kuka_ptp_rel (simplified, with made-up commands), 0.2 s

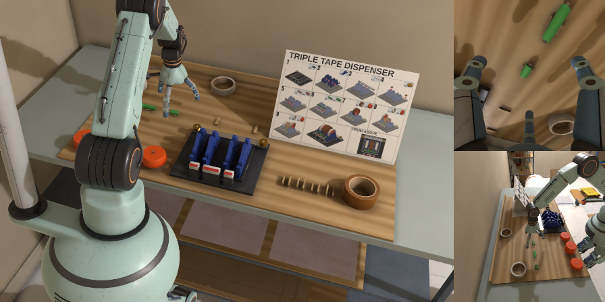R joints -10 41 88 -2 44 9, 539 99 70, 0 0 -100, 100 4 0, 142, tips 0 -83 146, 71 41 147, -71 41 146. Torso joints 280. Base. Camera -612 -445 1035, 69 21 -69, 32 -95 3

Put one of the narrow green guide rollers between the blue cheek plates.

PTP_REL {A1 0.11, A2 0.24, A3 -0.10, A4 0.02, A5 -0.14, A6 -0.12}
GRIP(123.5)
SET_thumb({thumb_x 0.0, thumb_y 12.3, thumb_z 0.7})
SET_index({index_x -10.5, index_y -6.1, index_z 0.2})
SET_middle({middle_x 11.4, middle_y -6.3, middle_z 0.2})
